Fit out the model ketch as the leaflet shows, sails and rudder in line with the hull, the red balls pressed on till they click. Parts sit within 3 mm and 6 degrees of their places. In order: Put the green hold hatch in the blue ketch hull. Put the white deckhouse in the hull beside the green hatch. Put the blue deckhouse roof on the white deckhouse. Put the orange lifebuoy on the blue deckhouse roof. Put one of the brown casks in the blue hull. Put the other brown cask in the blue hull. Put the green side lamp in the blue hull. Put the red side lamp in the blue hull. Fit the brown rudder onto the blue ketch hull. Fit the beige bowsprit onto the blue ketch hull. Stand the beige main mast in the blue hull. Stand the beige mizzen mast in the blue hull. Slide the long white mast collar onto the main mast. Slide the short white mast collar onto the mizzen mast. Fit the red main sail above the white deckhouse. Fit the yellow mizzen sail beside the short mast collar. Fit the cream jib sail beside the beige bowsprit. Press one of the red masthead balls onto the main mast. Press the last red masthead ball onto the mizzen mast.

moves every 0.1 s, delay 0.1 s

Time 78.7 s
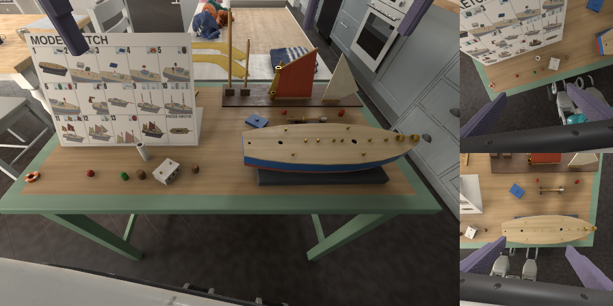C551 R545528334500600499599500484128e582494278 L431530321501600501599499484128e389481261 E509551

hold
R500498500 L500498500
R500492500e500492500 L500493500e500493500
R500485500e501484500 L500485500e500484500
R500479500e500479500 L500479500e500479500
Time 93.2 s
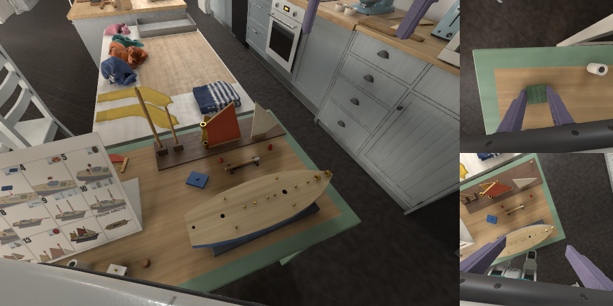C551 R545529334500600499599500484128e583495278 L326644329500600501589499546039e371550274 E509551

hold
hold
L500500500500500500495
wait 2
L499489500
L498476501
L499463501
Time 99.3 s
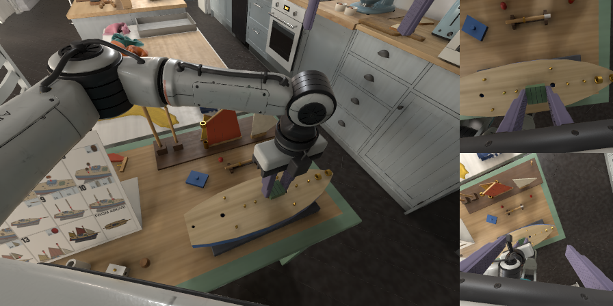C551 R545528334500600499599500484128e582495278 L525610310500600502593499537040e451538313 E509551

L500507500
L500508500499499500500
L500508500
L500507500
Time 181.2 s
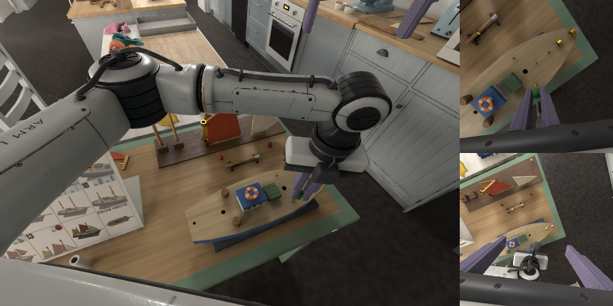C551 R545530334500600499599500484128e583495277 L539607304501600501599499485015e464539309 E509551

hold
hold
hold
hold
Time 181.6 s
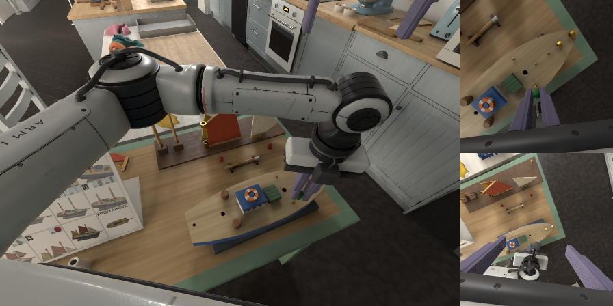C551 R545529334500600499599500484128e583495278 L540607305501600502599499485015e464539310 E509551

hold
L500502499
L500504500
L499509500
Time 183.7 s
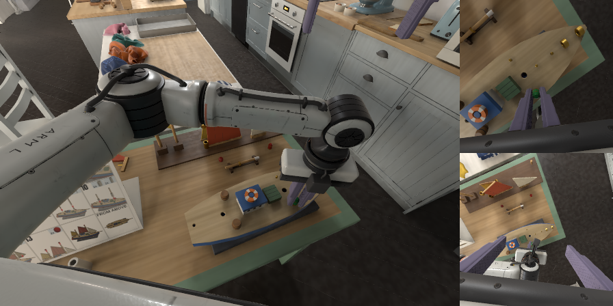C551 R545529334500600499599500484128e583495278 L539616305501600501599499486015e464544309 E509551

L500501500
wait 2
L500502499
L500504499
L500506499
L500505499
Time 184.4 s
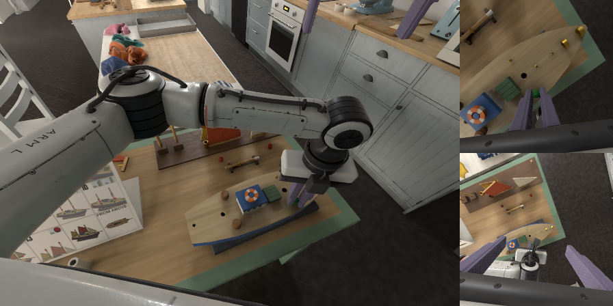C551 R545529334500600499599500484128e583495278 L539617305501600501599499486015e464545309 E509551

L500502499
hold
hold
L500501499500500500515
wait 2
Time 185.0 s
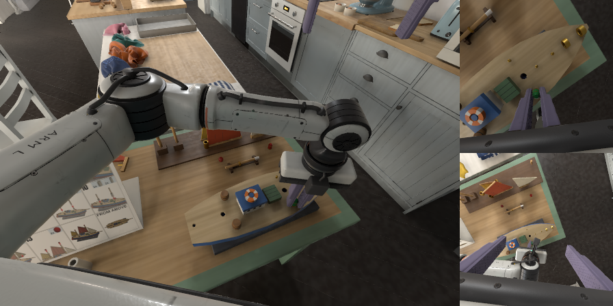C551 R545529334500600499599500484128e583495278 L539617305501600502599499486015e464545309 E509551

hold
hold
hold
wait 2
L500488501
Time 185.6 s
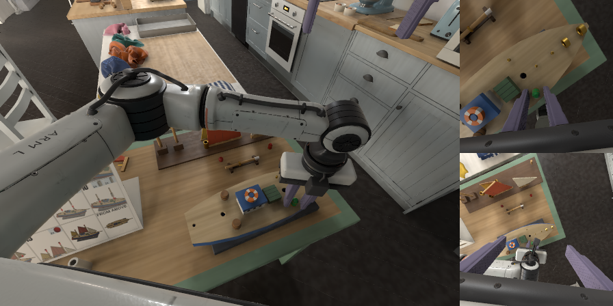C551 R545529334500600499599500484128e583495278 L539618304501600501599499486030e464545309 E509551

L500476501
L495466501500501500500
L488464501500504500500e489479505
L473473503500509500500
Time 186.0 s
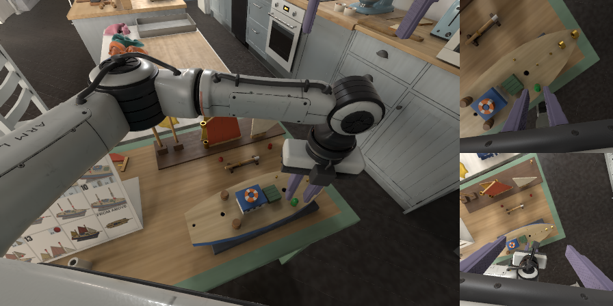C551 R545529334500600499599500484128e583495278 L537604305501600502599499483030e461538311 E509551

L459484505500514501500
L452491507500516501500
L450493508500517500520
L450494510499517500500
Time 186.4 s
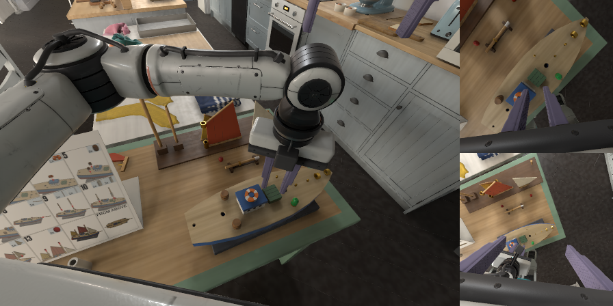C551 R545529334500600499599500484128e583495278 L518599307502600502592499461030e442536314 E509551

L450494513499516501500e451496499
L452494518500514501500
L453495523500513501500
L454495525500512501500
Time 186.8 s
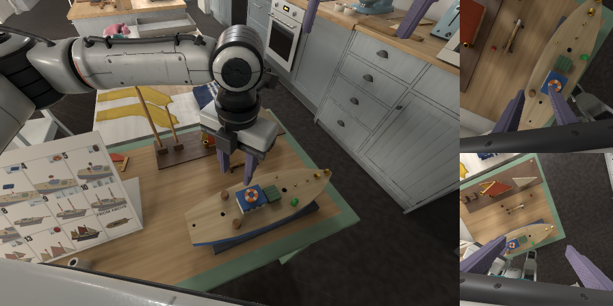C551 R545529334500600499599500484128e583495278 L497596315503600502581499442050e420535312 E509551

R500501501500500500460 L455494526500512501500
R499507505501499500460e501500499 L456493525500513501500
R498518510502497500460e503500498 L456493524500513501500
R497530514504496500500e507501498 L456493524500512501500
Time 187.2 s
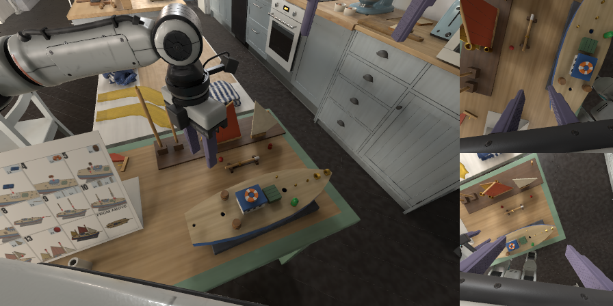C551 R545533336500600501599500486127e583495278 L477593326503600501569499427050e404535306 E509551

R496538517505495500460e510507500 L455494525500512501500
R496542519505495500460 L456494525500513501500
R496543521506495500460 L456494525500513500500
R495543522506494500470 L455495526500512500500
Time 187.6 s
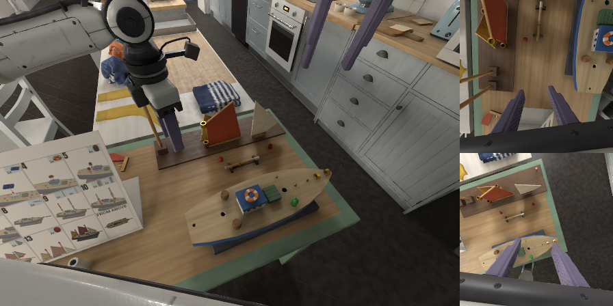C551 R543551344500600508600500493046e587500280 L458590336503600500554498416050e392535299 E509551

R495542521506494500500 L454496525501512501500e482496486
R496543520505494500500 L454498522501514501500
R497543519505495500500 L454500520501514501500
R495542519506495501500 L453502518500514501500
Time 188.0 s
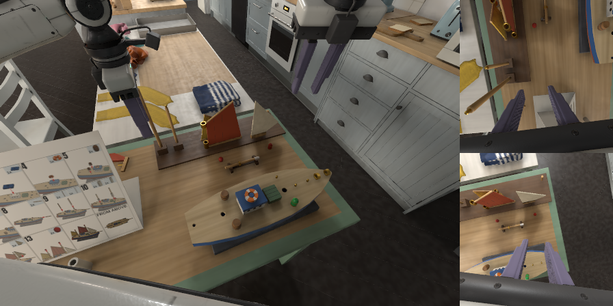C551 R541570353500599516600500502036e588510284 L438589346503600500536499407050e384534293 E509551

R495541519506494501500 L452503517500514500500
R496541519506494500500 L452503518501514500500
R496541518505495500500 L453505519501514501500
R497543515504497500500 L454508518500513501500e495499495
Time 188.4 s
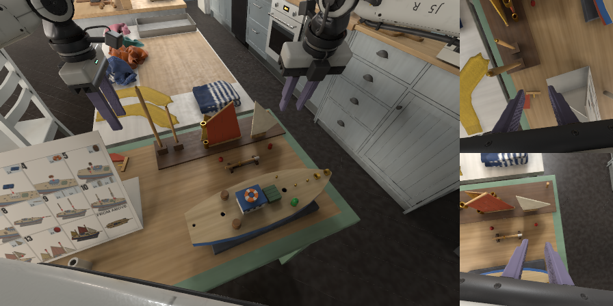C551 R539588361497597523599500511036e588519287 L417591353503600499515499401050e380536288 E509551

R498545512 L455512516500510501500
R498546511 L458521512501506501500
R498545510 L462531509
R498545510 L463534507
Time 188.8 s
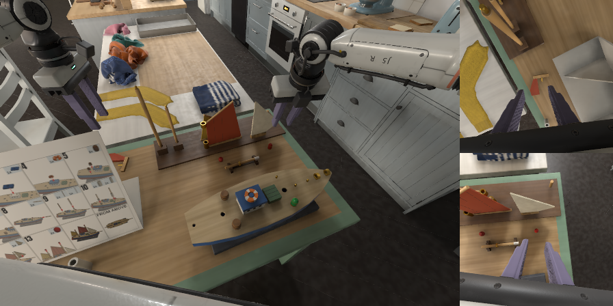C551 R538608366497597525599500512036e585530290 L398600359502600499505499400050e378538287 E509551

R498543511 L465535506
R499538510 L471538504
R499531508 L480541503
R499523506 L489539502
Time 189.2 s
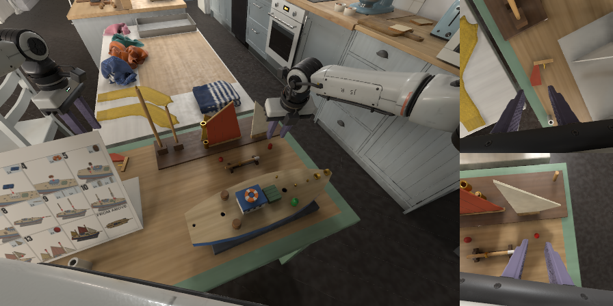C551 R538625370497597525599500512036e579540292 L386617361502600499505499400050e379543286 E509551

R500515504 L496534500
R500508503 L500526500e502505501
R500504502 L502517500
R499502501 L502509500
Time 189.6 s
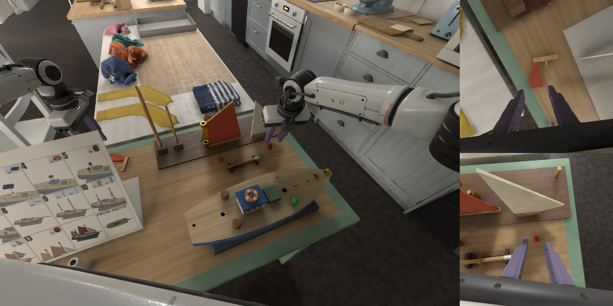C551 R537630372497597525599500511036e577543293 L385629361502600499505499400050e380546287 E509551

L501505500
L500502500
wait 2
L500500500
hold
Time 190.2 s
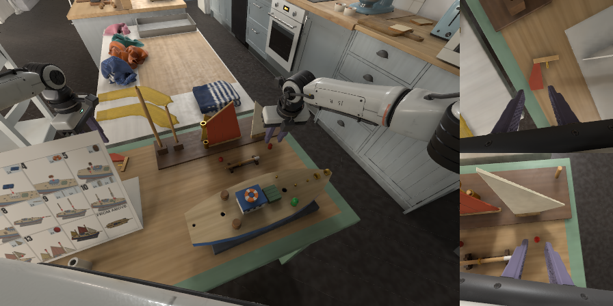C551 R537630372497597525599500512036e576544293 L385630361502600499505499400050e380547287 E509551

R500501499
R500502499
hold
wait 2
R500506502
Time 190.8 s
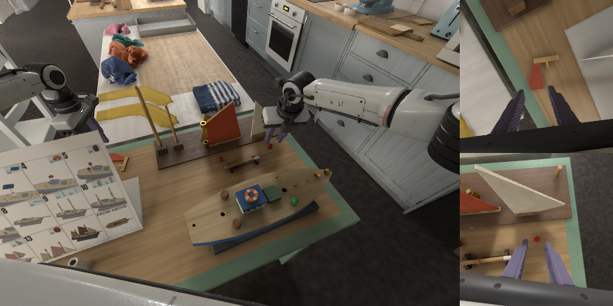C551 R537630372497597525599500511036e577544292 L385630361502600499505499400050e380547287 E509551

R500512503
R499520504
R500524505
R500521505
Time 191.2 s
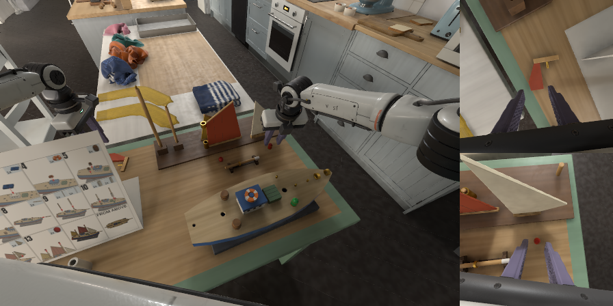C551 R537637373497597525599500512036e572549293 L385630361502600499505499400050e380547287 E509551

R500514505500500500500
R500509503
R500505502
hold
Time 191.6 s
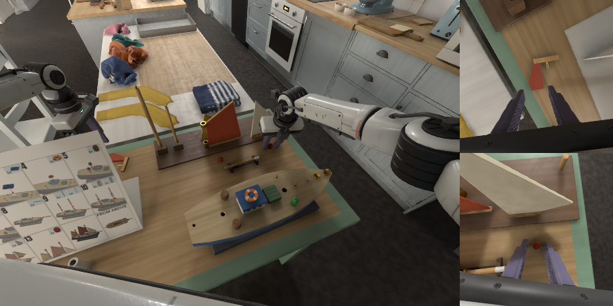C551 R537643375497597525599500512036e568553293 L385630361502600499505499400050e380547287 E509551

hold
R501500500
hold
hold
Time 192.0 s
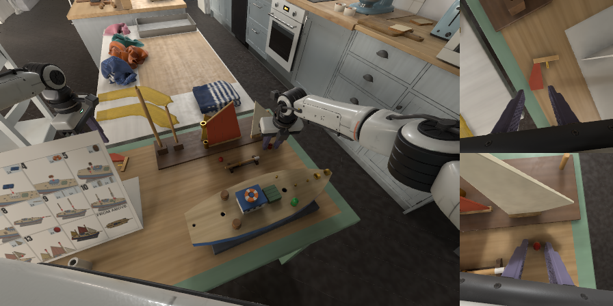C551 R537643375497597525599500512036e568553293 L385630361502600499505499400050e380547287 E509551

hold
R500500500500500500496
hold
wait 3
R500500500500500500496
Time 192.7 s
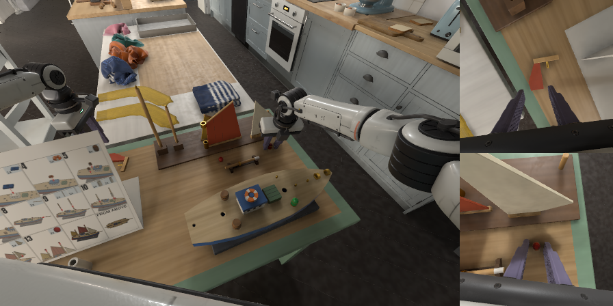C551 R537643375497597525599500512032e568553293 L385630361502600499505499400050e380547287 E509551

hold
R499500500500500500496
hold
R500500500500500500496
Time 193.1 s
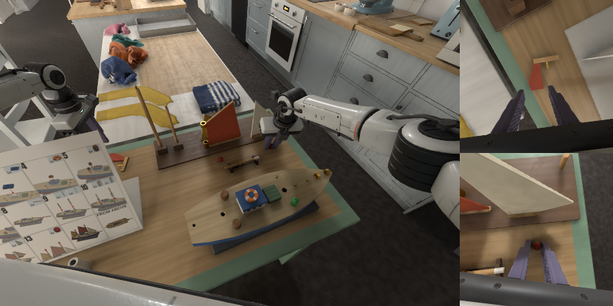C551 R537643375497597525599500512024e568553293 L385630361502600499505499400050e380547287 E509551

hold
R500500500500500500496
R500500500
R500500500500500500496
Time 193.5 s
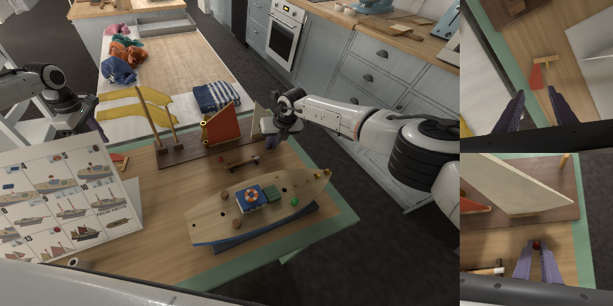C551 R537643375497597525599500512015e568553293 L385630361502600499505499400050e380547287 E509551

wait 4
R500490498
R500479497
R500467495
R500460492
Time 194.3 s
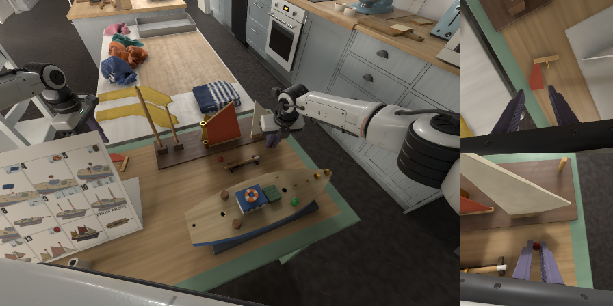C551 R537637374497597525599500511015e573547293 L385630361502600499505499400050e380547287 E509551

R500459487
R498463482
R497465476
R497466472e522471491
